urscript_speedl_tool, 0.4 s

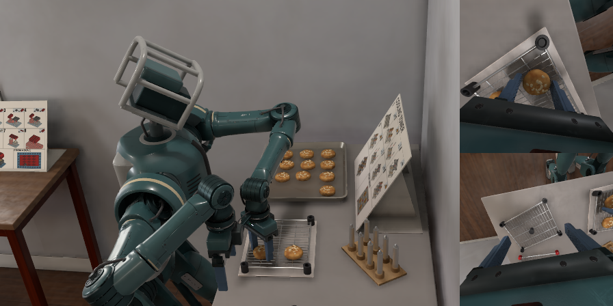R -107 893 1065, 0 100 0, 16 0 99, 110. L -30 1090 1361, 0 100 0, -59 0 81, 58. Base. Camera 1127, -5 49 87, 99 11 0

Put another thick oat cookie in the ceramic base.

speedl(in_tool([0.000, 0.000, 0.000, 0.00, 0.00, 0.00]), a=5) # right
rq_move(0) # right
speedl(in_tool([-0.001, 0.000, -0.017, 0.00, 0.00, 0.00]), a=5) # left
rq_move(96) # left
set_base([0.000, 0.000, 0.000])
